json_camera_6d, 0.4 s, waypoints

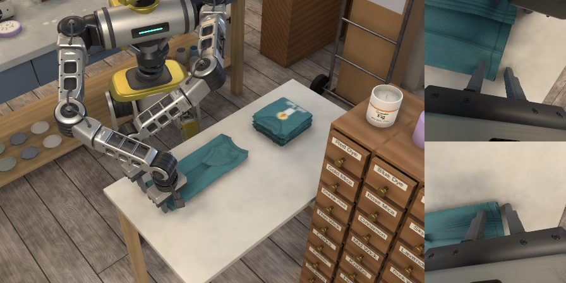R -127 191 1424, 2 60 80, -74 55 -40, 36. L -197 136 1482, 18 73 66, -74 55 -40, 35. Base. Camera 1139, -2 -72 -70
{"right": {"position": [-0.127, 0.191, 1.424], "rotation": [0.677, 0.579, -0.454, -0.736, 0.547, -0.399], "gripper": 0.036}, "left": {"position": [-0.197, 0.136, 1.482], "rotation": [0.652, 0.417, -0.633, -0.736, 0.548, -0.398], "gripper": 0.035}, "base": [0.000, 0.000, 0.000]}

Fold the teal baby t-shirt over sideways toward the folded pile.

{"right": {"position": [-0.126, 0.191, 1.428], "rotation": [0.676, 0.583, -0.451, -0.737, 0.549, -0.395], "gripper": 0.023}, "left": {"position": [-0.195, 0.136, 1.486], "rotation": [0.653, 0.421, -0.629, -0.736, 0.550, -0.395], "gripper": 0.022}, "base": [0.000, 0.000, 0.000]}
